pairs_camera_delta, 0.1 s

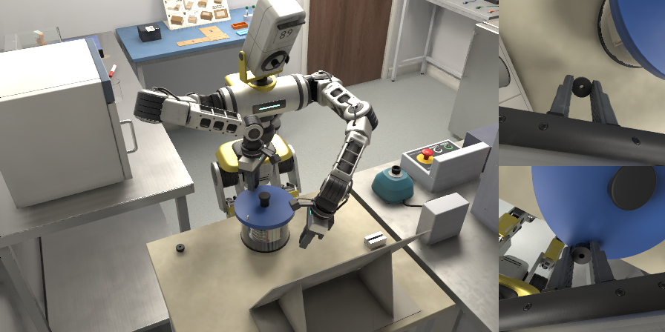R 13 57 1460, 3 80 60, -42 55 -72, 24. L 160 217 1353, -31 74 60, 13 -59 80, 25. Base. Camera 1061, -3 -80 -59

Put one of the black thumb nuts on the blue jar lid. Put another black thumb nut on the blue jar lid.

R: position x=+1 y=+1 z=-2 rotation rx=+0.7 ry=+24.2 rz=+17.8 grip=-5 | L: position x=+0 y=+0 z=+0 grip=-5 | base forward=+0 left=+0 turn_left=+0.0
